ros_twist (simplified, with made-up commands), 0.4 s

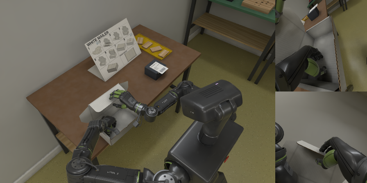R 533 13 1072, 82 28 -50, 52 -2 85, 30, tips 15 24 124, 17 67 125, 5 72 126, -14 73 123, -28 68 110. L 509 72 877, 1 -1 -100, -38 93 -2, 34, tips 16 -26 123, 21 -74 125, 4 -75 125, -13 -77 121, -27 -79 109. Base. Camera -44 455 1984, 44 -49 -76, -75 -66 0

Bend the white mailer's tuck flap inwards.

right_twist: {linear: {x: 0.005, y: 0.000, z: 0.061}, angular: {x: 0.01, y: 0.11, z: 0.00}}
right_gripper: {position: 0.042}
right_thumb: {thumb_x: -0.002, thumb_y: 0.004, thumb_z: 0.002}
right_index: {index_x: 0.008, index_y: 0.013, index_z: 0.000}
right_middle: {middle_x: -0.003, middle_y: 0.008, middle_z: 0.001}
right_ring: {ring_x: 0.005, ring_y: 0.017, ring_z: -0.007}
right_little: {little_x: 0.000, little_y: 0.015, little_z: 0.000}
left_twist: {linear: {x: 0.001, y: 0.000, z: -0.001}, angular: {x: 0.00, y: 0.00, z: 0.00}}
left_gripper: {position: 0.042}
left_thumb: {thumb_x: 0.000, thumb_y: 0.000, thumb_z: 0.000}
left_index: {index_x: 0.000, index_y: 0.000, index_z: 0.000}
left_middle: {middle_x: 0.000, middle_y: 0.000, middle_z: 0.000}
left_ring: {ring_x: 0.000, ring_y: 0.000, ring_z: 0.000}
left_little: {little_x: 0.000, little_y: 0.000, little_z: 0.000}
cmd_vel: {linear: {x: 0.000, y: 0.000}, angular: {z: 0.000}}
